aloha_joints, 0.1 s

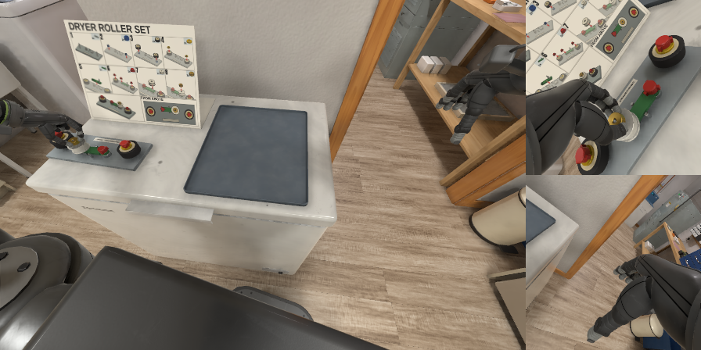R joints 134 56 -114 117 86 -73 60, 498 -213 1092, 0 0 -100, 100 0 0, 81, tips 13 -10 103, 18 89 104, 3 89 105, -11 90 102, -24 88 86. L joints 78 100 -86 64 125 -61 -56, 355 681 915, -3 0 -100, -98 19 2, 16, tips 17 -27 103, 20 -54 104, 5 -56 104, -8 -33 50, -17 -33 45. Torso joints 656. Base. Camera 121 22 1317, 56 18 -81, 30 -95 0
[1.359, 1.738, -1.500, 1.111, 2.174, -1.069, -0.978, 0.20, 0.017, -0.027, 0.103, 0.020, -0.054, 0.104, 0.005, -0.056, 0.104, -0.008, -0.033, 0.050, -0.017, -0.033, 0.045, 2.346, 0.982, -1.983, 2.033, 1.498, -1.267, 1.048, 1.00, 0.013, -0.010, 0.103, 0.018, 0.089, 0.104, 0.003, 0.089, 0.105, -0.011, 0.090, 0.102, -0.024, 0.088, 0.086, 0.656, 0.000, 0.000, 0.000]

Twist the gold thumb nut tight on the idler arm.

[1.383, 1.674, -1.515, 0.972, 2.272, -1.203, -1.231, 0.02, 0.012, -0.040, 0.098, 0.019, -0.049, 0.103, 0.005, -0.049, 0.101, -0.008, -0.034, 0.049, -0.017, -0.033, 0.044, 2.347, 0.982, -1.982, 2.035, 1.499, -1.269, 1.049, 1.00, 0.013, -0.010, 0.103, 0.018, 0.089, 0.104, 0.003, 0.089, 0.105, -0.011, 0.090, 0.102, -0.024, 0.088, 0.086, 0.656, 0.000, 0.000, 0.000]
